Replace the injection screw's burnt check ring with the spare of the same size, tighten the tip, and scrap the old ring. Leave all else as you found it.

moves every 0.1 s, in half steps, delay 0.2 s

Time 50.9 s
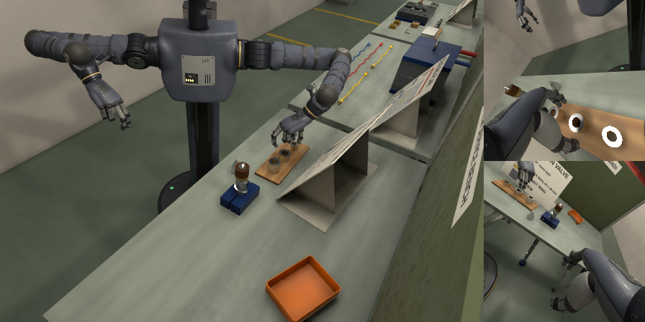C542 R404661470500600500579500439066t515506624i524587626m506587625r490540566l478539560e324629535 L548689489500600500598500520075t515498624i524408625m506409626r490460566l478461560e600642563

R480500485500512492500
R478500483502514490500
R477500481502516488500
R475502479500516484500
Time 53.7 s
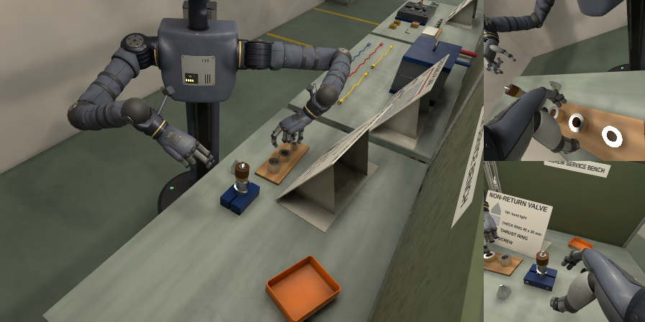C542 R477664433537589526577486438066t515506624i524587626m506587625r490540566l478539560e376661474 L548689489500600500598500520075t515498624i524408625m506409626r490460566l478461560e600642563

R576488512481492523500e571436474
R564490512481494523500e567442482
R556490510481494521500e560440488
R544492507484496518500e546448491
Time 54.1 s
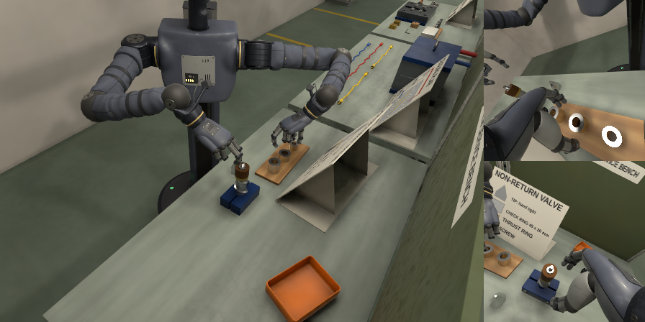C542 R497661436516598514584494446066t515506624i524587626m506587625r490540566l478539560e397643465 L548689489500600500598500520075t515498624i524408625m506409626r490460566l478461560e600642563

R534494505486498516500e542458497
R526496503488498514500e536464499
R520496503490498510500e526476501
R512496502492498506500e518484500
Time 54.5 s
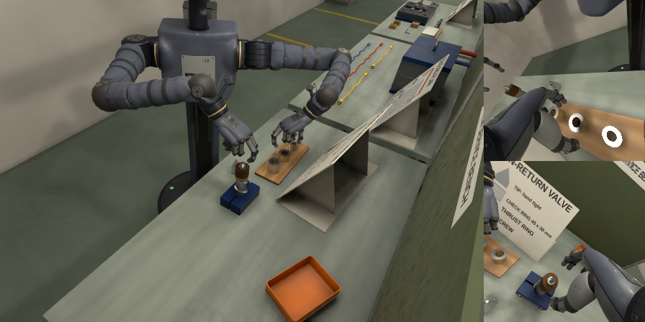C542 R504660437503600504586500449066t515506624i524587626m506587625r490540566l478539560e406633464 L548689489500600500598500520075t515498624i524408625m506409626r490460566l478461560e600641563

R506498502e510492500
hold
hold
R498514500t500501500i500499500m501498500
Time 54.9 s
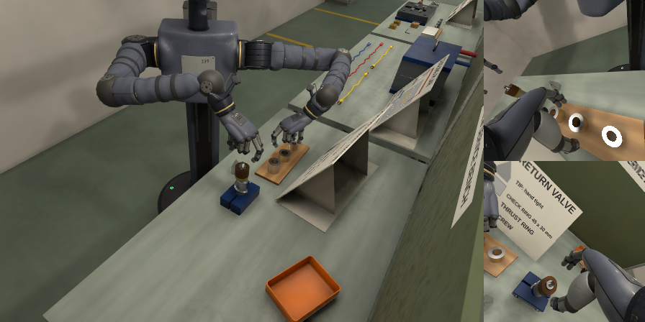C542 R506660437500600500586500450066t515506624i524587626m506587625r490540566l478539560e409631465 L548689489500600500598500520075t515498624i524408625m506409626r490460566l478461560e600642563

R500530500t500504500i500496500m501496500 L500504500t500495500i500506500m500504500
R500544500 L500518500m500505500
R500554500i500499500m500498500l500500499 L498534500t500495500i500506500
R500556500t500514499i499494500m499493499r500500498l501500498 L498550500t500495500i500505500m500505500
